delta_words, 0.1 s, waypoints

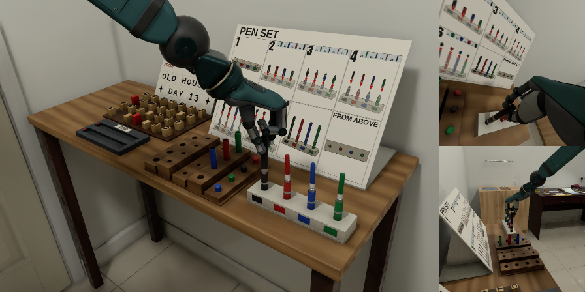R 60 329 591, 6 100 1, 99 -6 15, 0, tips 5 39 124, 26 54 125, 7 44 71. Camera 1257, -3 48 87, 100 7 0

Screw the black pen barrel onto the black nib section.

R up 1t510506499i495491497m500500498
